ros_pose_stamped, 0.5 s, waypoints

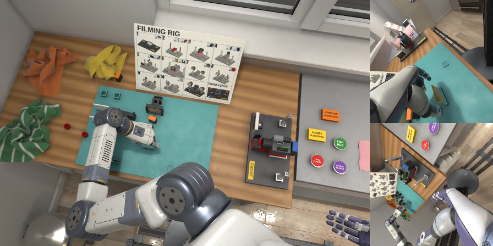R 365 -130 278, -47 88 4, 19 15 -97, 96, tips 15 -12 123, 21 106 124, 4 106 125, -13 107 122, -28 104 102. L 103 486 78, 0 0 -100, -60 80 0, 49, tips 15 -4 125, 15 -92 125, 6 -43 74, -10 -40 66, -21 -39 60. Base. Camera 38 188 1139, 21 23 -95, 74 -68 0
right_pose: {position: {x: 0.3647, y: -0.1298, z: 0.2778}, orientation: {x: -0.647, y: -0.247, z: 0.090, w: 0.716}}
right_gripper: {position: 0.0960}
right_thumb: {thumb_x: 0.0150, thumb_y: -0.0120, thumb_z: 0.1231}
right_index: {index_x: 0.0211, index_y: 0.1057, index_z: 0.1242}
right_middle: {middle_x: 0.0040, middle_y: 0.1062, middle_z: 0.1253}
right_ring: {ring_x: -0.0125, ring_y: 0.1067, ring_z: 0.1216}
right_little: {little_x: -0.0281, little_y: 0.1044, little_z: 0.1022}
left_pose: {position: {x: 0.1035, y: 0.4863, z: 0.0781}, orientation: {x: 0.315, y: -0.949, z: 0.000, w: 0.002}}
left_gripper: {position: 0.0486}
left_thumb: {thumb_x: 0.0153, thumb_y: -0.0040, thumb_z: 0.1246}
left_index: {index_x: 0.0151, index_y: -0.0917, index_z: 0.1253}
left_middle: {middle_x: 0.0060, middle_y: -0.0434, middle_z: 0.0745}
left_ring: {ring_x: -0.0100, ring_y: -0.0402, ring_z: 0.0659}
left_little: {little_x: -0.0211, little_y: -0.0387, little_z: 0.0598}
base: {forward: 0.0000, left: 0.0000, turn_left: 0.000}

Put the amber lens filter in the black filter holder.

right_pose: {position: {x: 0.3648, y: -0.1297, z: 0.2778}, orientation: {x: -0.647, y: -0.247, z: 0.090, w: 0.716}}
left_pose: {position: {x: 0.1043, y: 0.4862, z: 0.0659}, orientation: {x: 0.314, y: -0.949, z: 0.000, w: 0.002}}
left_gripper: {position: 0.0362}
left_thumb: {thumb_x: 0.0153, thumb_y: -0.0147, thumb_z: 0.1246}
left_index: {index_x: 0.0150, index_y: -0.0803, index_z: 0.1255}
left_middle: {middle_x: 0.0062, middle_y: -0.0439, middle_z: 0.0732}
left_ring: {ring_x: -0.0100, ring_y: -0.0401, ring_z: 0.0644}
left_little: {little_x: -0.0213, little_y: -0.0394, little_z: 0.0586}
